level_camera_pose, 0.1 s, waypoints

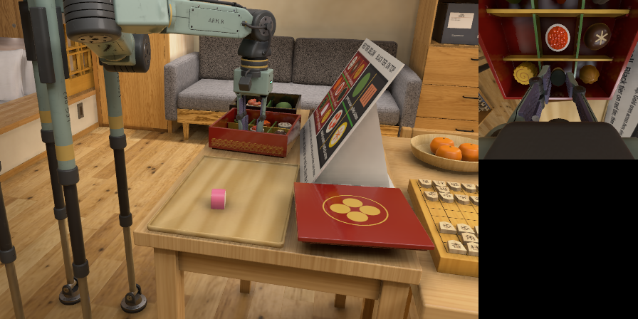R 38 319 1010, -1 100 0, 96 0 -29, 27. Base. Camera 1133, 1 37 93, 100 -2 0
R509580502499600500596500471027 B500500500

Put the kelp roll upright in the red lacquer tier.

hold
